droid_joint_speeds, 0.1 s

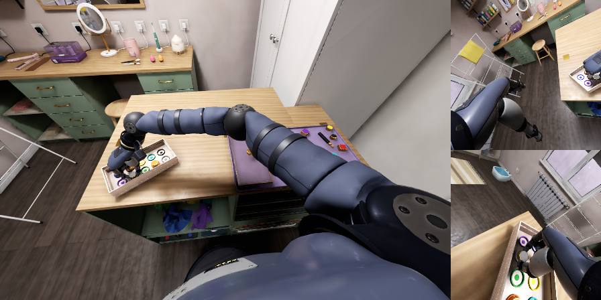R joints 78 -4 -91 60 103 -53 -40, 517 188 30, 1 0 -100, -9 100 0, 11, tips 16 29 124, 15 64 125, 7 45 62, -10 43 56, -22 42 51. L joints 86 96 -49 126 86 -94 44, 379 421 310, 0 0 -100, -97 -26 0, 96, tips 15 12 123, 21 -106 124, 4 -106 125, -13 -107 122, -28 -104 102. Torso joints 691. Camera 119 -28 536, 58 -23 -78, -37 -93 0

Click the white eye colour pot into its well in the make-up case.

[0.04, 0.03, 0.00, 0.11, -0.03, 0.00, 0.10, 1.00, 0.000, -0.060, 0.020, -0.010, 0.060, 0.020, 0.000, 0.000, 0.000, 0.000, 0.000, 0.000, 0.000, 0.000, 0.000, 0.01, 0.01, 0.01, 0.02, 0.01, -0.01, 0.01, 0.00, 0.000, 0.000, 0.000, 0.000, 0.000, 0.000, 0.000, 0.000, 0.000, 0.000, 0.000, 0.000, 0.000, 0.000, 0.000, 0.000]
